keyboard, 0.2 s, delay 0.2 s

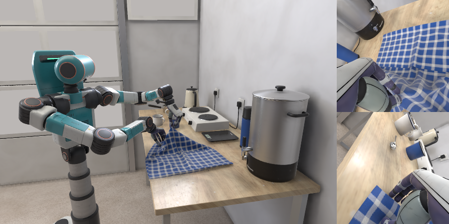R -63 581 1292, 38 93 -3, 21 -5 98, 40, tips 12 21 122, 21 75 123, 4 75 123, -12 76 119, -28 78 107. L 23 450 1257, -18 98 11, -85 -21 49, 0, tips 15 -40 123, 21 -53 121, 2 -48 123, -13 -48 119, -28 -50 106. Camera 1478, -1 28 96, 100 2 0

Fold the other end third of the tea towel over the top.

R> d1 s1 x10 thumb -1 1 0 index 0 -2 0 middle 0 -2 0 ring 0 -3 0 little 0 -3 -1
